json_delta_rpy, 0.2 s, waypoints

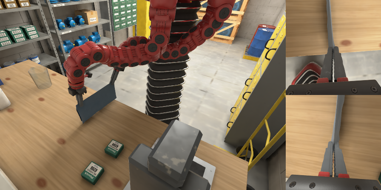R 314 -660 1041, -15 -12 -98, 71 68 -19, 3. L 136 -482 1041, 24 -43 -87, -70 -70 16, 3. Camera 976 -476 1583, -77 19 -62, 22 98 2

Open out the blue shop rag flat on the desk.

{"right": {"position": {"x": -5.7, "y": 1.2, "z": 3.4}, "rotation": {"roll": -1.0, "pitch": 0.0, "yaw": 0.9}}, "left": {"position": {"x": -4.0, "y": -0.9, "z": 6.0}, "rotation": {"roll": -0.3, "pitch": 3.1, "yaw": -0.6}, "grip": 0.04}}
